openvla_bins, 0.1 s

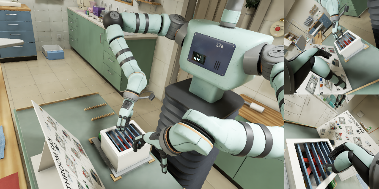R -73 136 766, -13 89 44, -41 36 -84, 21, tips 12 23 104, 17 56 105, 4 57 105. L 23 176 515, -14 85 51, 71 44 -55, 81, tips 13 10 103, 18 -89 104, 3 -90 105. Base. Camera 1512, 14 -85 -51

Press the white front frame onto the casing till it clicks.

129 129 126 127 141 135 67 128 128 128 128 128 128 128 128 128 128 128 128 128 128 128 255 128 128 128 128 128 128 128 128 128 128 128 128
